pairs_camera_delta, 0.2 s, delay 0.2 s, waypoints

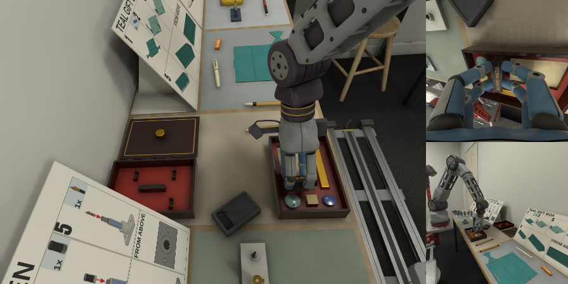R 176 77 590, 15 84 52, 7 -53 84, 13, tips 19 -14 145, 18 15 145, -18 15 145, -18 -14 145. Base. Camera 566, -8 -62 -78

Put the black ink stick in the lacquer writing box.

position x=+0 y=+0 z=+0 rotation rx=+0.1 ry=-0.1 rz=+0.0 grip=-13 thumb thumb_x=+0 thumb_y=+30 thumb_z=-18 index index_x=+0 index_y=-42 index_z=-28 middle middle_x=+0 middle_y=-42 middle_z=-28 ring ring_x=+0 ring_y=+41 ring_z=-27 | base forward=+0 left=+0 turn_left=+0.0
